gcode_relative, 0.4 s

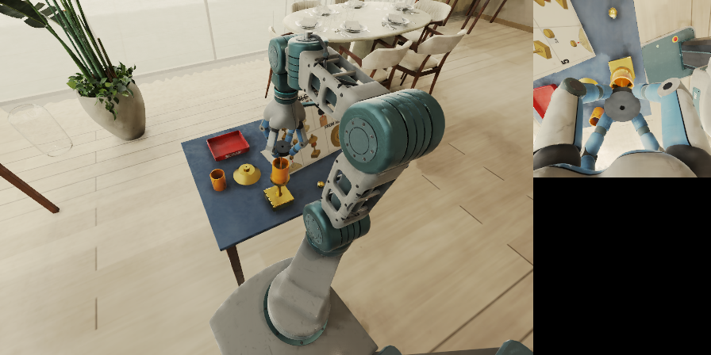R 403 -195 286, 0 0 -100, -41 91 0, 49, tips 0 -34 156, 35 0 157, 0 34 157, -34 0 157. Base. Camera 5 121 744, 54 -35 -77, -55 -84 0

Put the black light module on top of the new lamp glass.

G91 G1 X0.3 Y0.5 Z-8.0 A0.0 B0.0 C0.0 S34.5
